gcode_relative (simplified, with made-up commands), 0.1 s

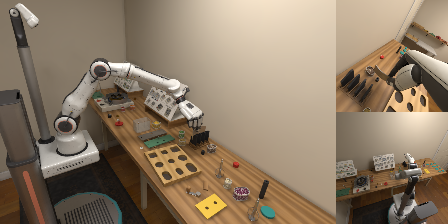R 716 -370 181, 19 -5 -98, 16 -98 8, 0, tips 22 56 176, 23 74 178, 9 64 89, -14 60 80, -31 59 72. Base. Camera -27 -1089 748, 53 74 -41, 82 -57 5

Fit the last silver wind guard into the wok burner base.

G91 G1 X-5.8 Y22.4 Z0.0 A-0.1 B0.0 C1.7 S0.0
